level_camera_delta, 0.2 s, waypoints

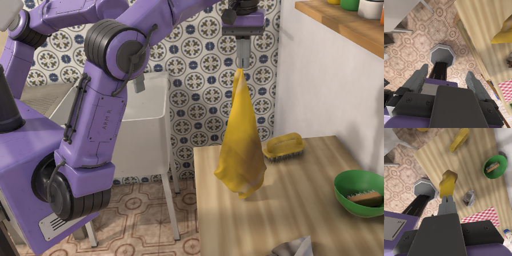R 108 269 761, 1 100 3, 95 0 -30, 2. L -205 326 822, 0 100 0, 73 0 -68, 94. Camera 684, -4 51 86, 100 8 0

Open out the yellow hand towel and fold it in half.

R499516501500497500503
